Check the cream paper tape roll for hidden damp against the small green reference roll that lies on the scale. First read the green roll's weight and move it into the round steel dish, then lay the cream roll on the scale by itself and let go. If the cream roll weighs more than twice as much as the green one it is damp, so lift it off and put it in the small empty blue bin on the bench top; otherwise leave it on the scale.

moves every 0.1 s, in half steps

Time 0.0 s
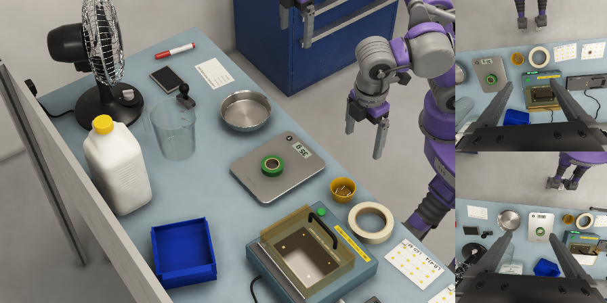C549 R525754559500600500555500417080e606743571 L558772486500600500555500417080e652745498

L500500500500500500466
R496510491 L506514493
R488528477 L517534484
R482548464 L526556475
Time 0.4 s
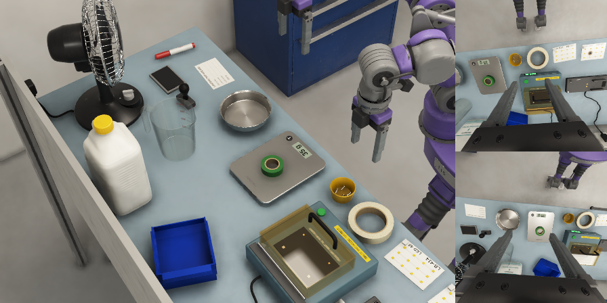C549 R524758556500600500555500417080e608743571 L560777484500600500555500417051e656743498

R478566455 L531576471
R476578451 L530590469
R477584453 L528596470
R478588455 L527596473
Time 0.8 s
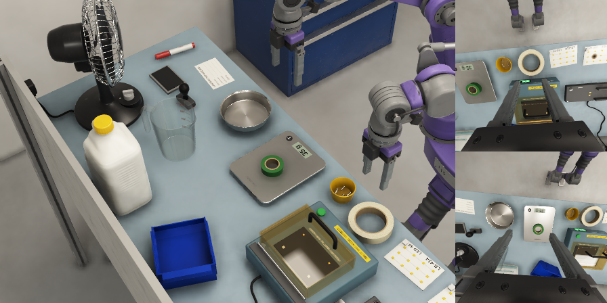C549 R519775545500600500555500417080e613741570 L567797478500600500555500417046e668739498

R477588458 L528596474
R478588460 L526598475
R480590461 L524598476
R480592461 L522590480
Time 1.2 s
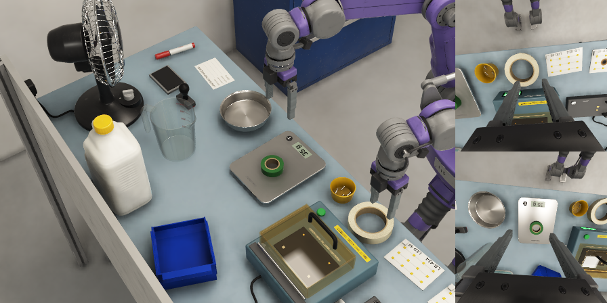C549 R515795537500600500555500417080e613741569 L573819473500600500555500417046e672738498

R480592461 L519576483
R482590464 L514558487
R483590466 L508542492
R485582472 L503524497
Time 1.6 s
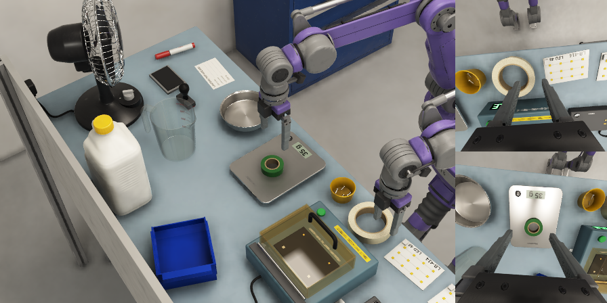C549 R511815529500600500555500417080e608743566 L575830470500600500555500417046e671738498

R488570477 L501510497
R493554484
R495538489
R498522495
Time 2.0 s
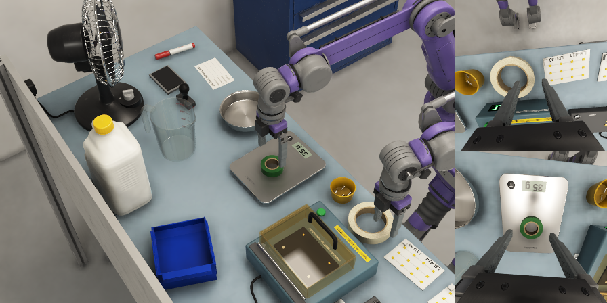C549 R509826526500600500555500417080e605745564 L575831470500600500555500417046e671738498

hold
hold
R500502500 L500502500
R500518500 L501518502500498500500
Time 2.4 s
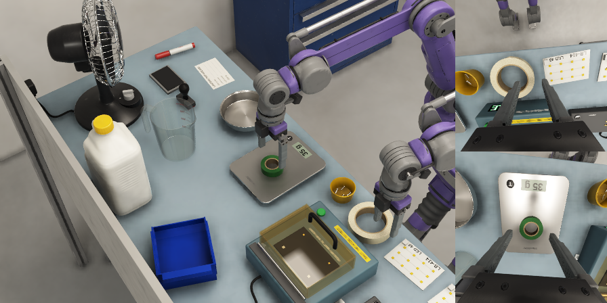C549 R509826525500600500555500417080e604745564 L575831470500600500555500417046e671738498

R500536500 L499534503
R500542500 L498542501
R500540500 L500542500
R500534500 L500534500
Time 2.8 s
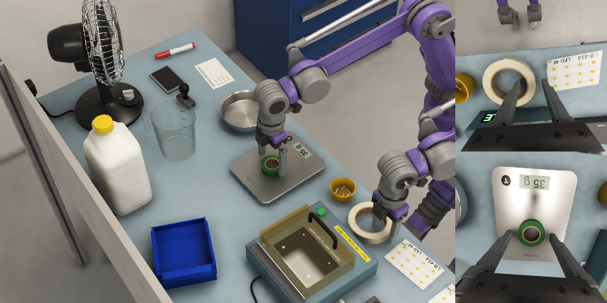C549 R509836525500600500555500417080e603746563 L575840470500600500556500417046e668739497

R500524500 L500524500
R500514500 L500514500
hold
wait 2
R500498500500500500460 L500500500500500500460
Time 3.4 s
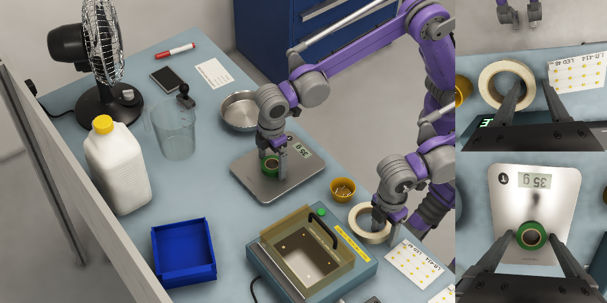C549 R509838525500600500555500417080e602747563 L575843470500600500556500417046e666740497

R500500500500500500460 L500500500500500500460
R500500500500500500460 L500500500500500500460
L500500500500500500460
R500500500500500500460 L500500500500500500471
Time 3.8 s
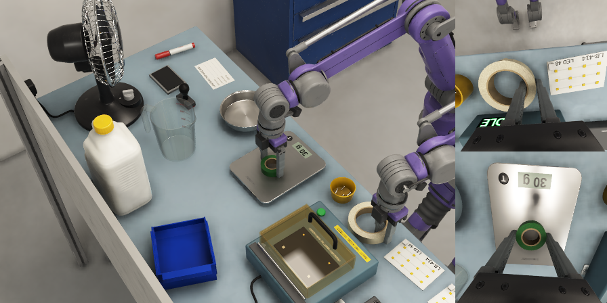C549 R509838525500600500555500417061e602747563 L575843470500600500556500417018e666740497

R500500500500500500490
R500500500500500500490
R500500500500500500490
R499490503 L500484500
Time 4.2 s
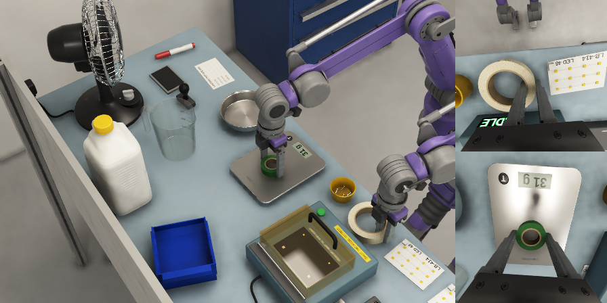C549 R509838525500600500555500417061e602747563 L575843470500600500556500417018e666740497

R498470505 L500458500
R493456525 L500432500
R484454553 L500410500
R476456579 L501406502
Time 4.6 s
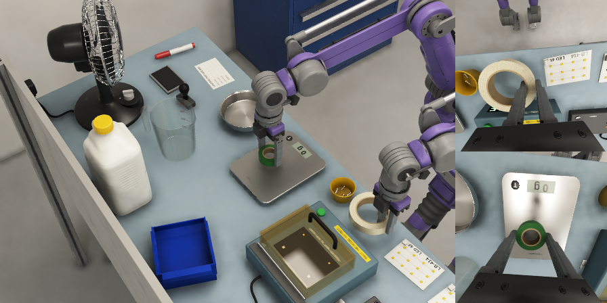C549 R508831529500600500555500417061e603745565 L575832470500600500556500417018e671738498

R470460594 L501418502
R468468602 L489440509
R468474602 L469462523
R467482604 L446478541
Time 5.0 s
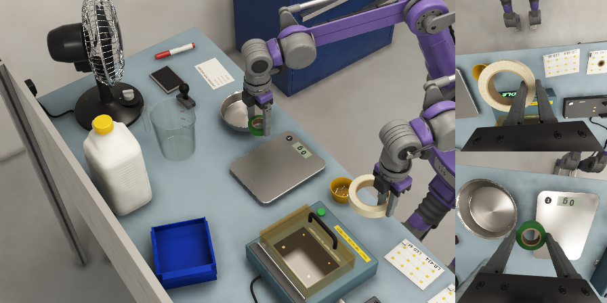C549 R501823552500600499555500417061e602745569 L572815473500600500556500417018e672738498

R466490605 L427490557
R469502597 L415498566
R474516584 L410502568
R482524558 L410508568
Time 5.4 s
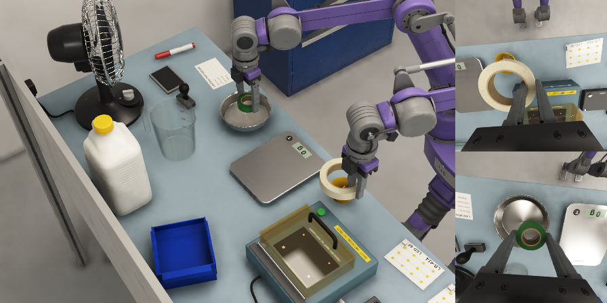C549 R494823573500600500555500417061e597747573 L555814486500600499556499417018e658742498

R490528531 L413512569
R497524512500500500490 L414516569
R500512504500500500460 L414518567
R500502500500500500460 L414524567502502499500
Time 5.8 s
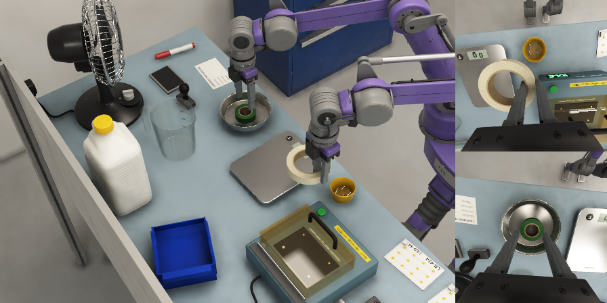C549 R492827577500600499556500417051e595748574 L538817499500600500556499417018e639751500

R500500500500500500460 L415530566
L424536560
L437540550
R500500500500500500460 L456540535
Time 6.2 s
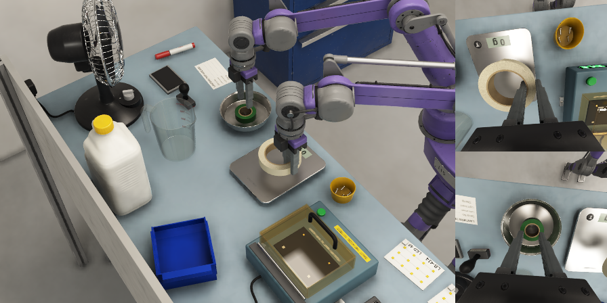C549 R492828577500600500556500417025e595748574 L519825513501600500555499417018e622766506

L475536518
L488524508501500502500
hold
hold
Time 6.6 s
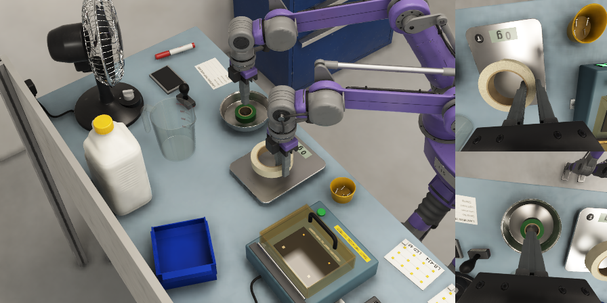C549 R492828577500600500556500417000e595748574 L515831516501600500555500417018e619770507

hold
hold
R500500500500500500540
R500500500500500500540
R500500500500500500540 L500500500
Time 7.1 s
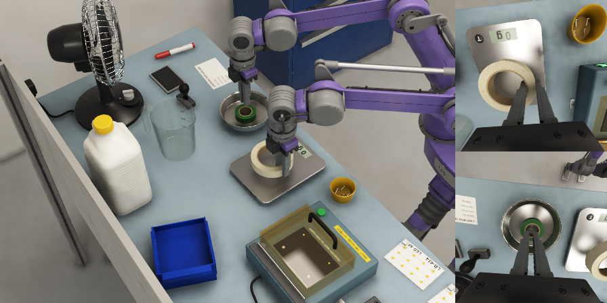C549 R492828577500600500556500417008e595748574 L516831516500600500555500417018e619770507

R500500500500500500540
R500500500500500500540
R500500500500500500539
hold
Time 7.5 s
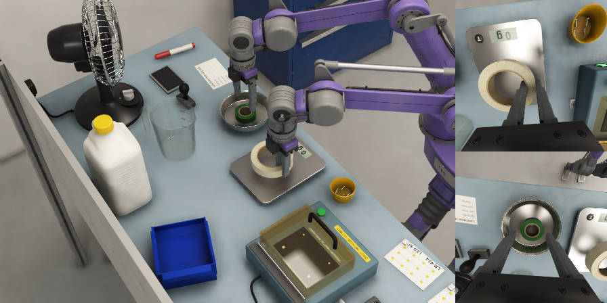C549 R492828577500600500556500417065e595748574 L515831516501600500555500417018e619770507

hold
R499502498
R500516496
R499532492502500499500
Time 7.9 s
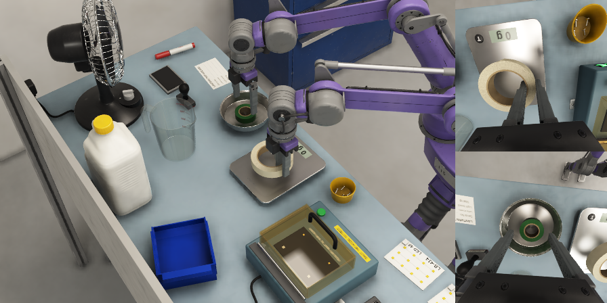C549 R492830577500600500556500417075e595748574 L516831516500600500555500417018e619770507

R499540494
R499540498
R500534500
R500526500
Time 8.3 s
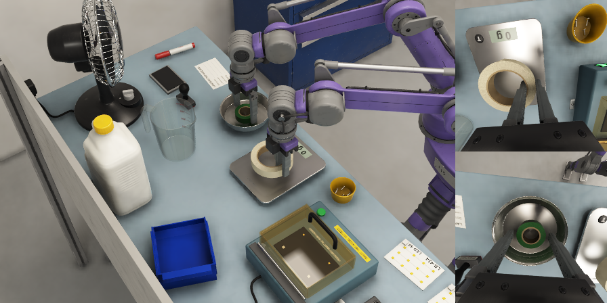C549 R492838576500600500556500417075e593750574 L515831516500600500555500417018e619770507

R500514500
hold
hold
R500500500500500500460
R500500500500500500460
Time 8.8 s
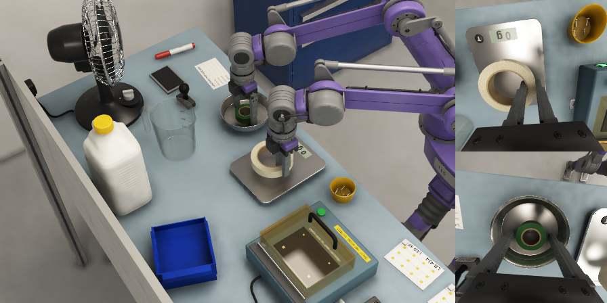C549 R492839576500600500556500417069e592750574 L516831516500600500555500417018e619770507

R500500500500500500460
R500500500500500500460
R500498500500500500490
R501486502500500500490
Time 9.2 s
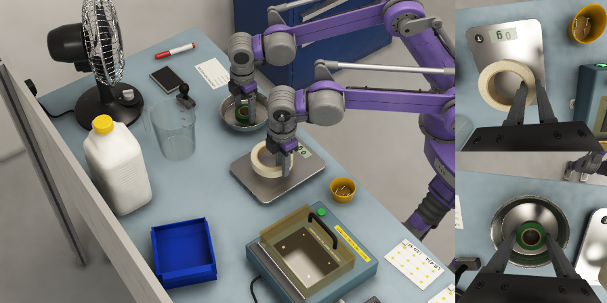C549 R492839576500600500556500417059e592750574 L515831516501600500555500417018e619770507

R501476502500500500490
R502488504
R502508505
R500518504
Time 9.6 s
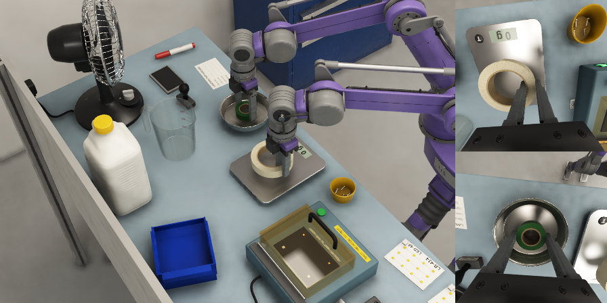C549 R492838577500600500556500417059e593750574 L516831516500600500555500417018e619770507

R498514501
R500508500
hold
hold
hold
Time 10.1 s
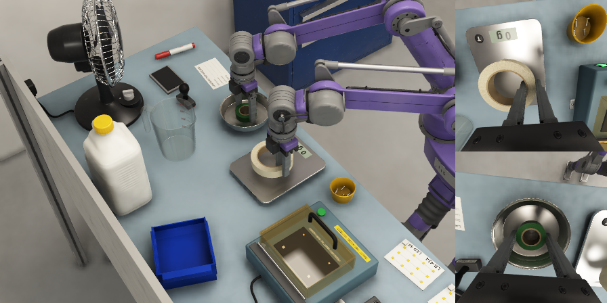C549 R492839577500600500556500417059e592750574 L516831516500600500555500417018e619770507

R500500500498500501516
hold
hold
hold
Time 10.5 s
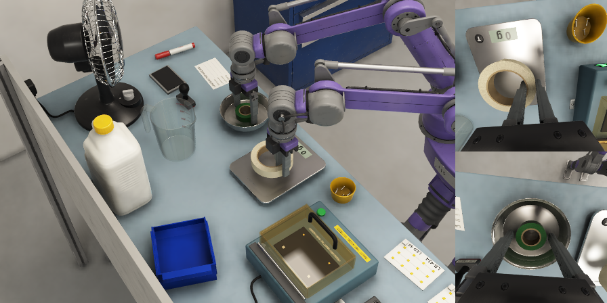C549 R492839577500600500556500417075e592750574 L515831516501600500555500417018e619770507

R500498500 L500502500
R500480500 L501512502
R500458500 L499524503
R500438500 L499528503
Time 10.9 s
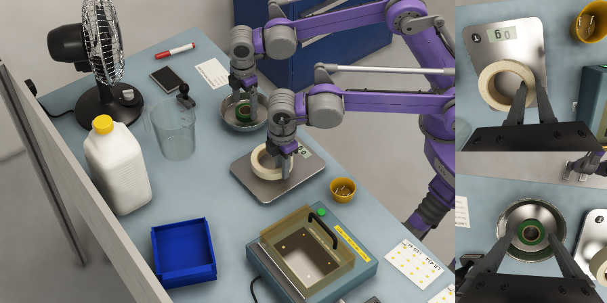C549 R492833577500600500556500417075e593749574 L515834516500600500555500417018e619770507

R500426500 L500524500
R500426500 L502520499
R500434500 L500514500
R500448500
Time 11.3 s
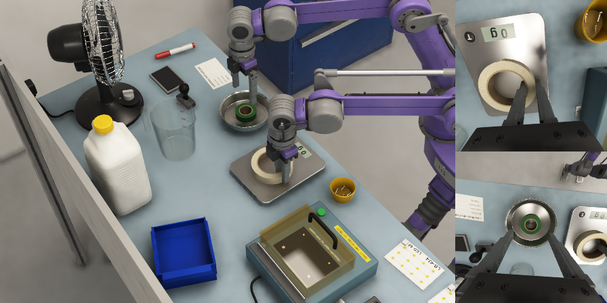C549 R492818577500600500555500417075e596748575 L515838516500600500555500417018e619770507

R500464500
R500480500 L500500500
hold
hold
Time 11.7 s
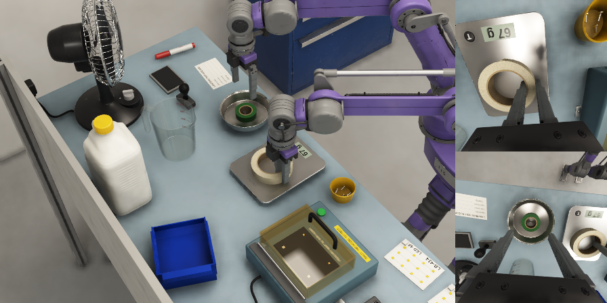C549 R492814577500600500556500417075e596748575 L515838516500600500555500417018e619770507

hold
L500500500500498500528
hold
hold
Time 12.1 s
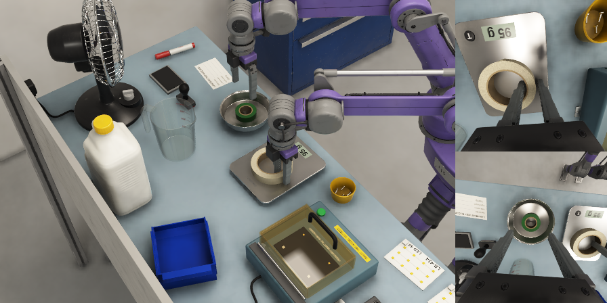C549 R492814577500600500556500417075e596748575 L515838516500600500556500417035e619770507

hold
hold
hold
L500488500
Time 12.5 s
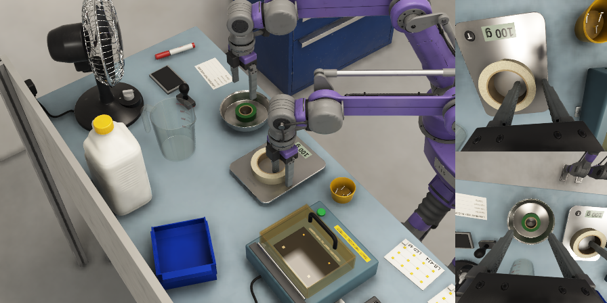C549 R492814577500600500556500417075e596748575 L515838516500600500556500417046e619770507

L500466500
L505444496
L510430489
L525434473
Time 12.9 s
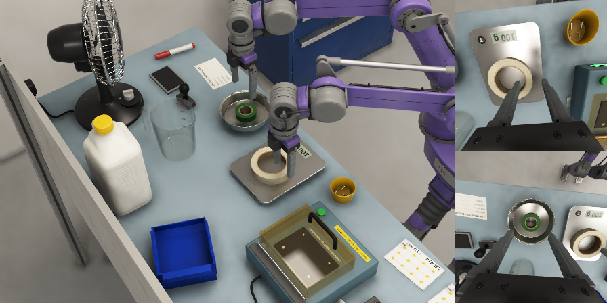C549 R492814577500600500556500417075e596748575 L517825514500600500556500417046e620769507

L542448453
L558466437
L567480429
L571490427
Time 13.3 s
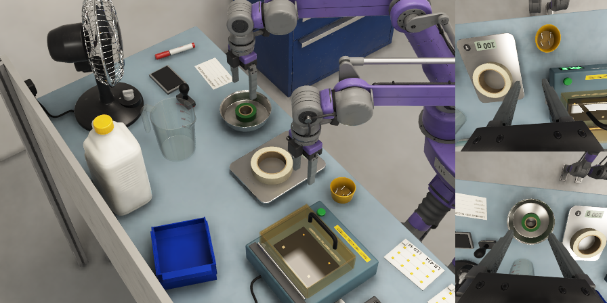C549 R492814577500600499555500417075e596748575 L530819501500600500556500417046e632757501

L571496427
L565496430
L558496437
L547494448
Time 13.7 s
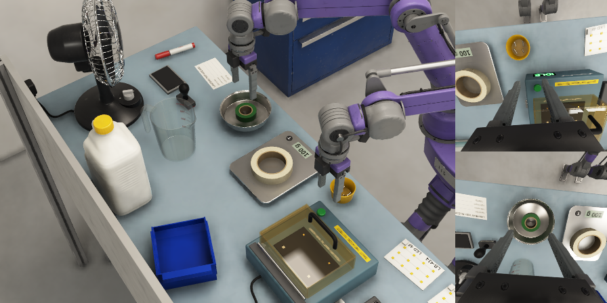C549 R492814577500600499556500417075e596748575 L544818487500600501556500417046e646748497

L535494460
L522494475
hold
hold
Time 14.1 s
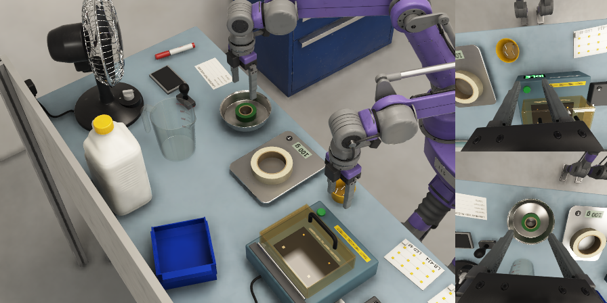C549 R492814577500600500556500417075e596748575 L548817482500600500556500417046e650745496

hold
R500496500 L500494500
R499482498e499480498 L499480498e502480499
R497462499e499458498 L497464499499500503500e501458497
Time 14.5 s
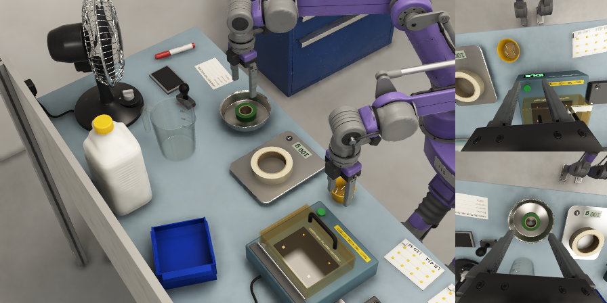C549 R492812577500600499556500417075e596747575 L548815482500600500556500417046e650744496

R497448497e500444496 L497450497e501444497
R497446497501500502500e500444496 L494446496e498446496
R497450499e500444496 L497450497e497448497
R498458501e498446496 L500458500e498446496
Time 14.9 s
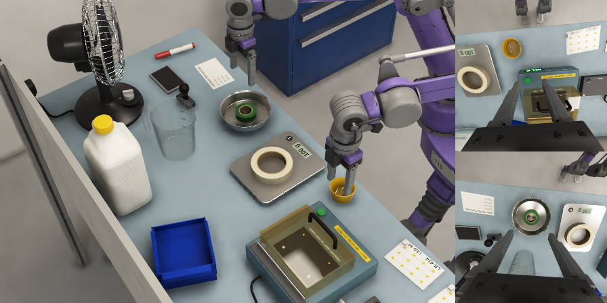C549 R491800577499600500555500417075e596734574 L547802482499600500556500417046e650732496

R498464501e498446495 L501464502e498446496
R500470500e498446495 L501470502e498446496
R505484502e498452495 L503484503e498452496
R506500504501500497500 L506500504501500497500
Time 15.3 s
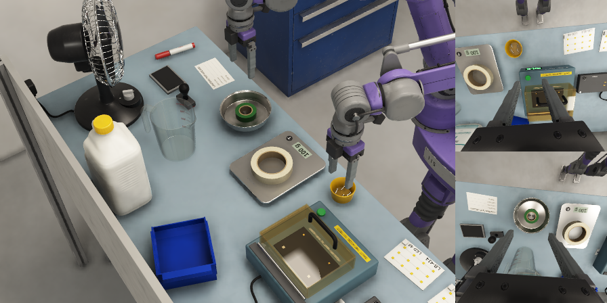C549 R492794577499600500555500417075e596723573 L547797482499600500556500417046e650721495

hold
hold
R505492502
hold
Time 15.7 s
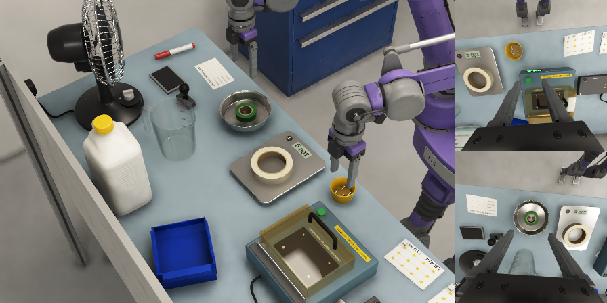C549 R493795578500600500555500417075e596723573 L548797483500600500556500417046e650721495

R496502486499502503471
R504512470496502506500
R516520451492504512500
R522528436487506519500
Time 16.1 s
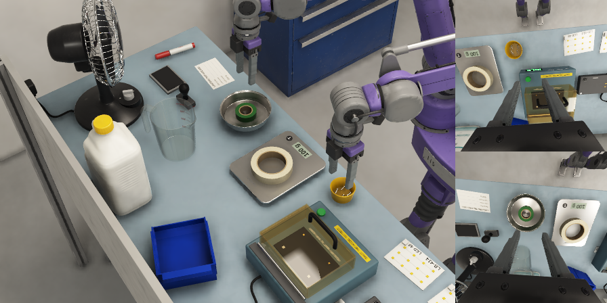C549 R494798572495600497554500416047e600721572 L547798482500600500556500417046e650721495

R520534426485508524500
R517540425484510527500
R516542427484510529500
R516542432484510529500 L500500500
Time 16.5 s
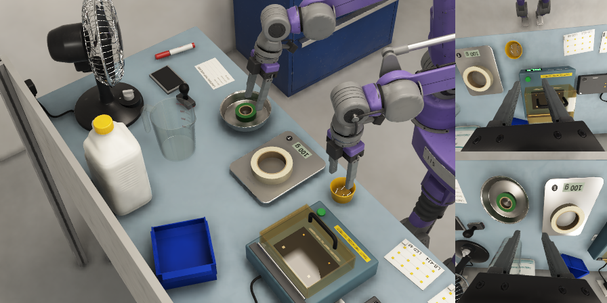C549 R498807554472595486547500412046e613718570 L547798482500600500556500417046e650721495

R515542434484508529500
R515546434486508528500
R515550436487508525500
R513548446489506520500
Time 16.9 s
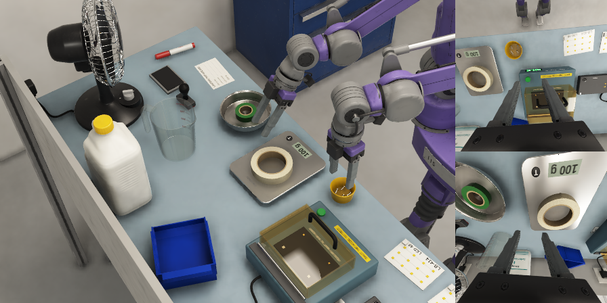C549 R501816541455587479542500409046e619717570 L548798482500600500556500417046e650721495

R510542458493504514500
R508534474497502508500
R503524488
R500512496
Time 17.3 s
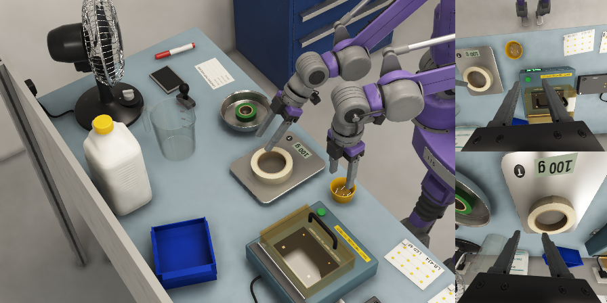C549 R503824535448583478540500408046e616717569 L548798482500600500556500417046e650721495

hold
hold
R498518501
R496538502
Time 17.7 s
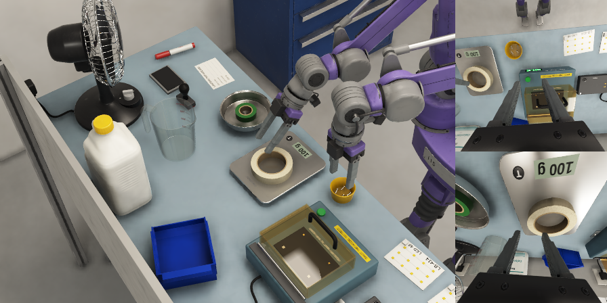C549 R503827535449583478540500408046e614717569 L548798482500600500556500417046e650721495

R496546502
R498542501
R500536500
R502526499
